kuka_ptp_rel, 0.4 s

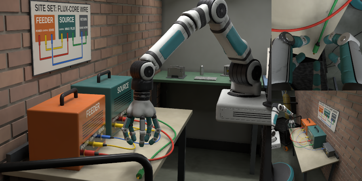R joints -54 36 91 4 50 -95, 408 492 914, 0 8 -100, -83 56 5, 59, tips 0 -38 147, 36 -12 147, 22 30 146, -22 31 146, -36 -11 146. Torso joints 647. Base. Camera 58 1760 1359, 27 -94 -20, -96 -28 1

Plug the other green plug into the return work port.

PTP_REL {A1 -2.67, A2 4.62, A3 -5.75, A4 0.00, A5 0.85, A6 2.25}
GRIP(59.4)
